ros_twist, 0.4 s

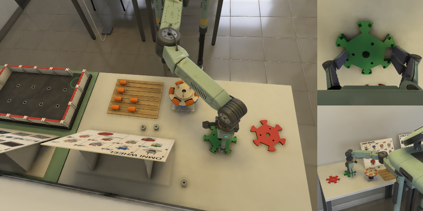R 847 257 2, 0 0 -100, -100 -7 0, 109. Base. Camera 1153 135 838, -45 -18 -88, -17 98 -12

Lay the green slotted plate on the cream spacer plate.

twist: {linear: {x: 0.000, y: 0.000, z: 0.018}, angular: {x: 0.00, y: 0.00, z: 0.00}}
gripper: {position: 0.099}
cmd_vel: {linear: {x: 0.000, y: 0.000}, angular: {z: 0.000}}
